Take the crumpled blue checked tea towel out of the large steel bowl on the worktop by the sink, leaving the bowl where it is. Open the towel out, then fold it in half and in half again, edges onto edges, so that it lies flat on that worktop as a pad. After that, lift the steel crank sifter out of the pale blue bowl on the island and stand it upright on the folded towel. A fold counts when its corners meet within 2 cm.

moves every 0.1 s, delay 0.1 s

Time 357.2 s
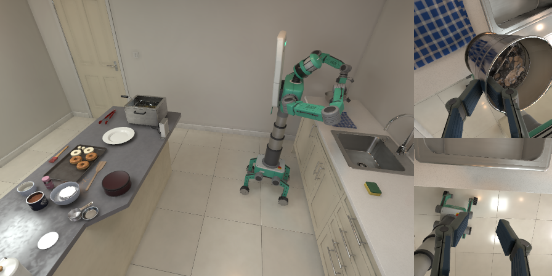C536 R764707625516598494470499405042e717671557 L816702726490594467472465411006e779645820

B510518536
B508512526
B504507515
hold
hold
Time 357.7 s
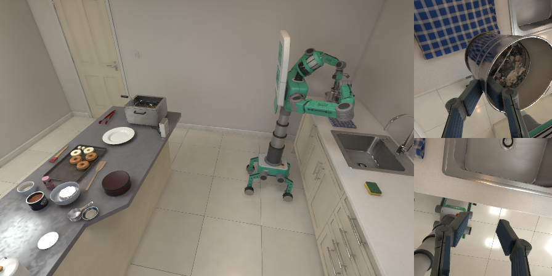C536 R778707639517598496480499402042e734671564 L819702744493594466481465408006e774645831

hold
hold
hold
hold
hold
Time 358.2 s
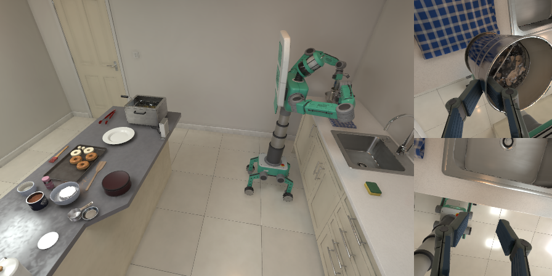C536 R777708638517598496480500402042e734671564 L819702743493594467481466408006e774645831

hold
hold
hold
hold
hold
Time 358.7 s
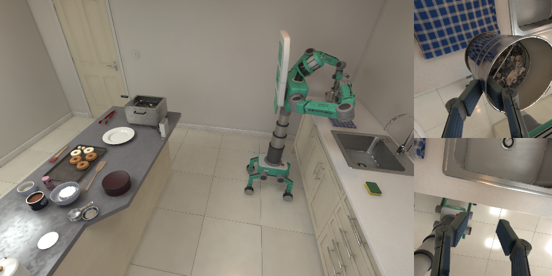C536 R777707638517598496480500402042e734671564 L819702743493594467481466408006e774645831

hold
hold
hold
hold
hold
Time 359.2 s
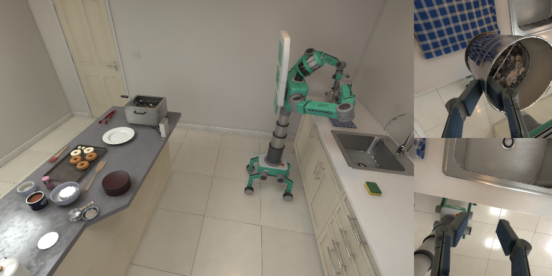C536 R777707638517598496480500402042e734671564 L819702743493594467481466408006e774645831

hold
hold
hold
L504503500
L511510499
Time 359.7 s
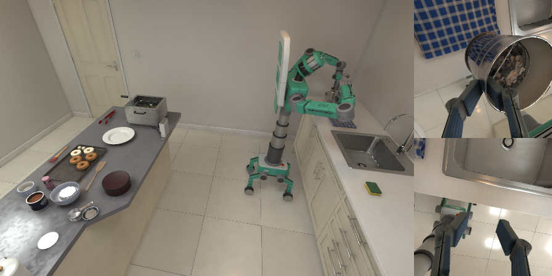C536 R777707638517598496480500402042e734671564 L819702743493594466481466408006e774645831

L521520498
L529527497
L533532496
L535533496e525519482
L535534497e526523481
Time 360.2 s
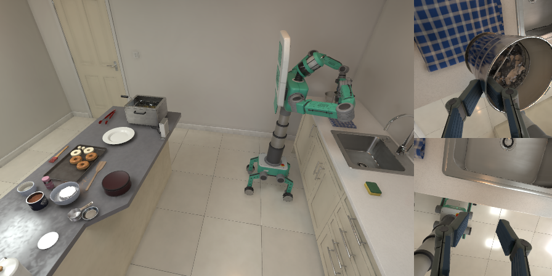C536 R777707638517598496480500402042e734671564 L833716742492594467481466408006e784651823

L535534497e525523479
L532534497e523523479
L528532497e520523481
L518529498e515521487
L509526499e511517491
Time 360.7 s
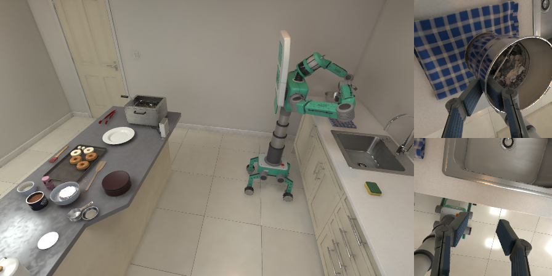C536 R777708638517598496480500402042e734671564 L850735740492594467481466408006e795662815

L503523500e508514494
L499520501e507513496
L498514500e505511497
L498509500e504508497
Le503505497
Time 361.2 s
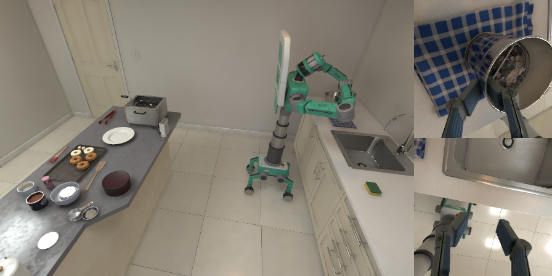C536 R777708638517598496480500402042e734671564 L852747740493594466481466408006e797667813

hold
L498497500
hold
hold
hold
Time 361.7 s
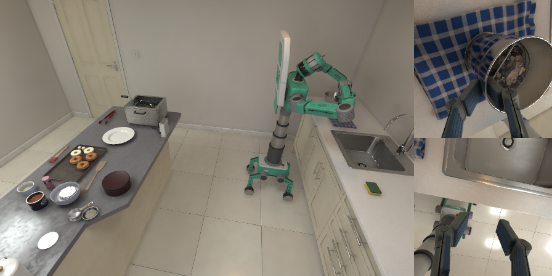C536 R777707638517598496480500402042e734671564 L852748740493594466481466408006e797667813

L499498500
hold
L499500501
L498501501
L498502501
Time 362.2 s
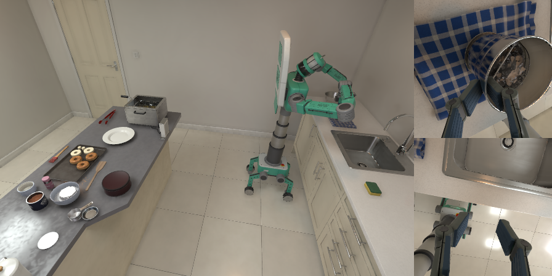C536 R777707638517598496480500402042e734671564 L852749740493594467481466408006e797668813

L498502500
L499503500
L499503500
L499503501
L498497500
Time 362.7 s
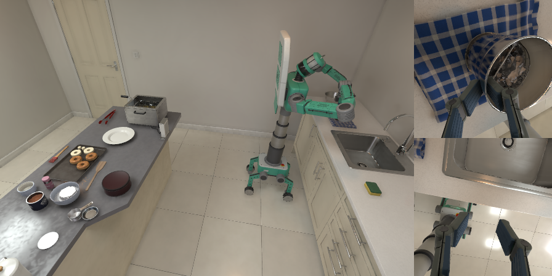C536 R777707638517598496480500402042e734671564 L852750740493594466481465408006e798669813

hold
hold
L499498501
hold
hold
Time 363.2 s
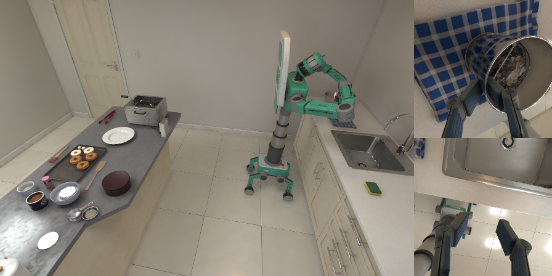C536 R777708638517598496480500402042e734671564 L852750740493594466481466408006e797668813

hold
L498498500500500500536
hold
hold
hold
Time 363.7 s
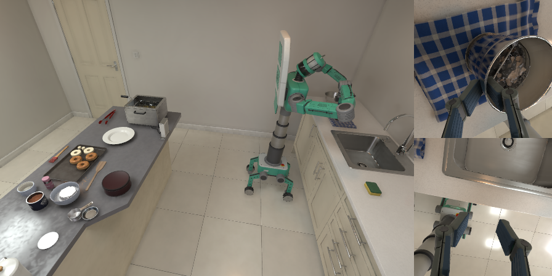C536 R777707638517598496480500402042e734671564 L852750740493594467481466408019e797668813

hold
hold
L499499500
L499496500
L499490500
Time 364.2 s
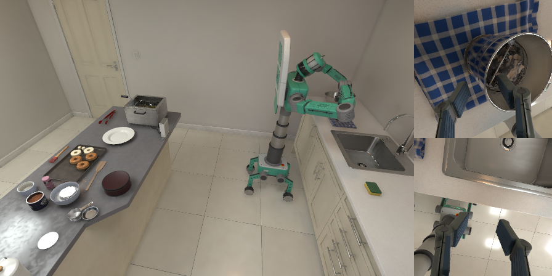C536 R777707638517598496480500402042e734671564 L852750740493594466481466408042e797668813

L499481500
L498473501
L498468501
L498466501
L494465504e494489504
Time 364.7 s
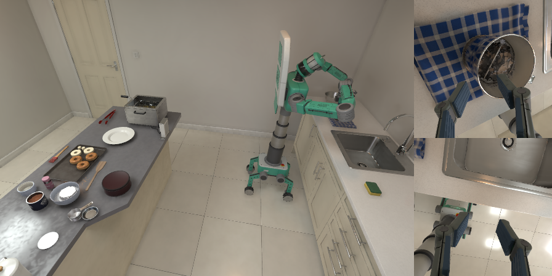C536 R777707638517598496480500402042e734671564 L852738741493594466481466408042e795662814

L489466509e490489511
L481467516e485488519
L474468522
L470468526
L469468528
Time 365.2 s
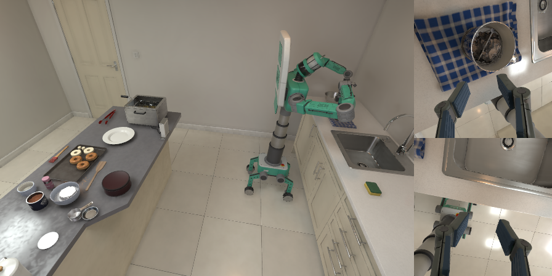C536 R777708638517598496480500402042e734671564 L843722748493594466481466408042e785654826

L468468528
L468469527
L469470526e475500527
L471471525e477503525
L477476520
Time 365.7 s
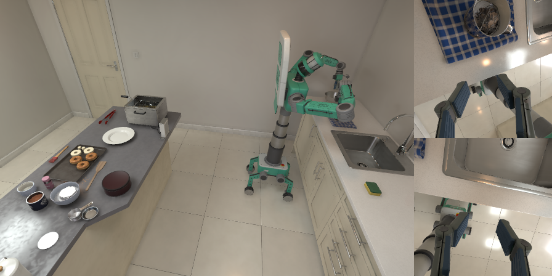C536 R777707638517598496480500402042e734671564 L827706762494594466481465408042e769652842

L483483514
L490490507
hold
hold
hold
